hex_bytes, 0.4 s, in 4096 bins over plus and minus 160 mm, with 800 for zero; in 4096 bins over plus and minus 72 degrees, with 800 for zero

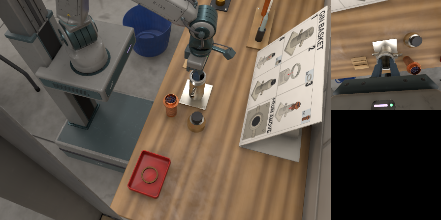R 76 760 566, 0 100 0, -38 0 -93, 21. Camera 889, -4 87 49, 100 4 0

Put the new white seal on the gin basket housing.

8047FC811800800800C84
